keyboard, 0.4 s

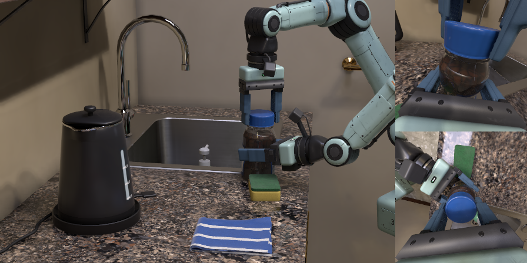R 148 390 1500, 0 100 0, -96 1 -29, 65. L 134 473 1512, -82 17 55, 56 1 83, 82. Camera 716, 0 27 96, 100 0 0

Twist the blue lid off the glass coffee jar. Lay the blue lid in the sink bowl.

R> q48 x10 L> x10
